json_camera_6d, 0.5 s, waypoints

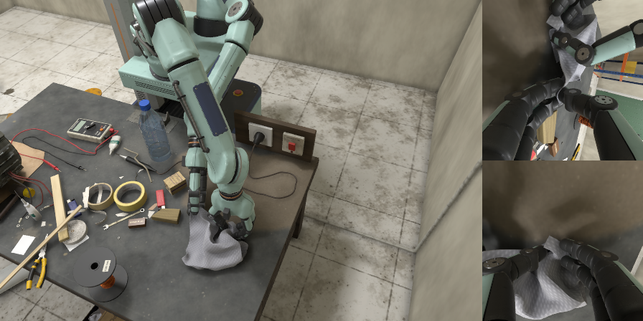R -14 196 1002, 6 66 75, 94 21 -26, 20, tips 0 -37 177, 15 4 179, -15 8 179. L -134 140 1020, -3 99 -11, 2 -11 -99, 0, tips 0 0 175, 15 -6 178, -15 -7 179. Camera 1305, -4 -66 -75
{"right": {"position": [-0.014, 0.196, 1.002], "rotation": [0.330, -0.718, 0.613, 0.942, 0.210, -0.261], "gripper": 0.020, "thumb": [0.000, -0.037, 0.177], "index": [0.015, 0.004, 0.179], "middle": [-0.015, 0.008, 0.179]}, "left": {"position": [-0.134, 0.140, 1.020], "rotation": [0.999, 0.034, 0.012, 0.016, -0.107, -0.994], "gripper": 0.000, "thumb": [0.000, 0.000, 0.175], "index": [0.015, -0.006, 0.178], "middle": [-0.015, -0.007, 0.179]}}

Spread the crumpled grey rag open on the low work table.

{"right": {"position": [-0.015, 0.199, 1.005], "rotation": [0.331, -0.720, 0.610, 0.942, 0.208, -0.265], "gripper": 0.000, "thumb": [0.000, -0.002, 0.165], "index": [0.015, -0.019, 0.166], "middle": [-0.015, -0.017, 0.167]}, "left": {"position": [-0.134, 0.140, 1.020], "rotation": [0.999, 0.034, 0.010, 0.014, -0.106, -0.994], "gripper": 0.000, "thumb": [0.000, -0.025, 0.158], "index": [0.015, 0.017, 0.166], "middle": [-0.015, 0.018, 0.166]}}
